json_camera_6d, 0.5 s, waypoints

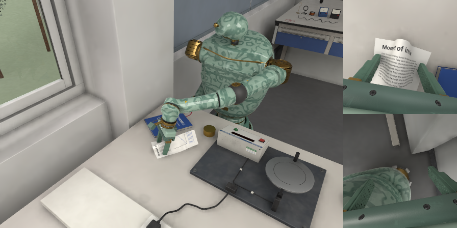R 128 103 1764, -19 92 35, -81 -35 47, 110. L -43 149 1171, -21 83 51, -34 -55 76, 77. Camera 1625, 0 -81 -59
{"right": {"position": [0.128, 0.103, 1.764], "rotation": [-0.555, 0.192, -0.809, -0.809, -0.348, 0.473], "gripper": 0.110}, "left": {"position": [-0.043, 0.149, 1.171], "rotation": [-0.915, 0.012, -0.403, -0.342, -0.554, 0.759], "gripper": 0.077}}

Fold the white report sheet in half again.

{"right": {"position": [0.128, 0.103, 1.764], "rotation": [-0.556, 0.192, -0.809, -0.809, -0.348, 0.473], "gripper": 0.110}, "left": {"position": [-0.043, 0.142, 1.165], "rotation": [-0.915, 0.011, -0.403, -0.341, -0.556, 0.758], "gripper": 0.049}}
